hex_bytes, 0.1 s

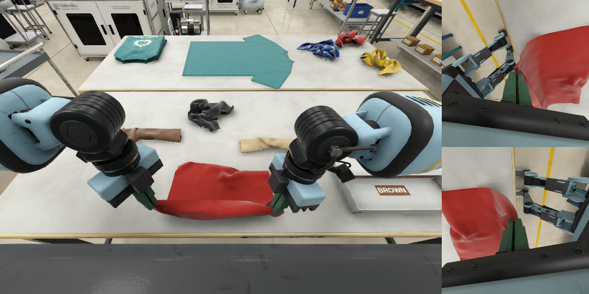R 131 402 137, -14 97 -22, 19 -19 -96, 2. L -157 375 138, 14 97 -22, 53 11 84, 2. Base. Head 0 52. Camera 1358, 0 79 62, 100 0 0

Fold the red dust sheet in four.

82D75D7EE89282081DFFF8608A380077B855817FFF800800800800800
